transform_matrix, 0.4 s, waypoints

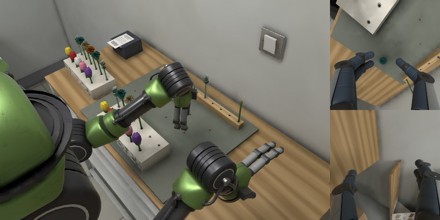R 521 -259 234, 88 -6 -47, 47 4 88, 126, tips 0 -75 146, 12 74 147, -12 74 147. L 544 69 156, -1 1 -100, 82 58 0, 48, tips 0 33 145, 12 -32 146, -12 -32 146. Base. Camera 103 -487 909, 39 59 -70, 78 -62 -8
right matrix: 0.035 0.470 0.882 0.521 0.997 0.045 -0.064 -0.259 -0.069 0.882 -0.467 0.234; gripper: 0.126; thumb: 0.000 -0.075 0.146; index: 0.012 0.074 0.147; middle: -0.012 0.074 0.147
left matrix: -0.578 0.816 -0.008 0.544 0.816 0.578 0.008 0.069 0.011 -0.002 -1.000 0.156; gripper: 0.048; thumb: 0.000 0.033 0.145; index: 0.012 -0.032 0.146; middle: -0.012 -0.032 0.146
base: 0.000 0.000 0.000

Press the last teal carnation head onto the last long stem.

right matrix: 0.035 0.469 0.882 0.521 0.997 0.045 -0.063 -0.259 -0.070 0.882 -0.466 0.234
left matrix: -0.578 0.816 -0.001 0.581 0.816 0.578 0.001 0.013 0.001 0.000 -1.000 0.080; index: 0.012 -0.033 0.146
